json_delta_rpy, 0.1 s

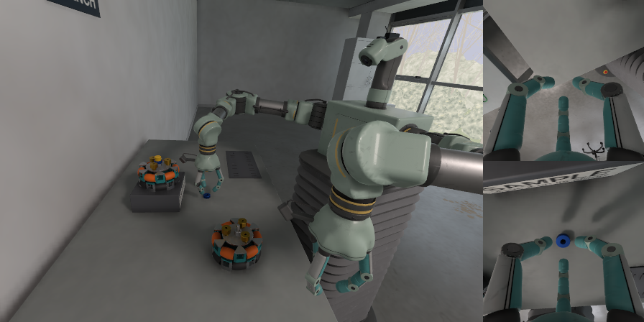R 532 -230 42, 0 0 -100, -82 -58 0, 42, tips 0 -29 146, 25 14 147, -25 15 147. L 483 332 170, 0 0 -100, -26 -96 0, 34, tips 0 25 146, 21 -12 146, -22 -13 146. Base. Camera 756 522 513, -40 -82 -41, -91 41 7

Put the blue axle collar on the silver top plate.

{"right": {"position": {"x": 0.0, "y": 0.2, "z": -6.8}, "grip": 0.30}}
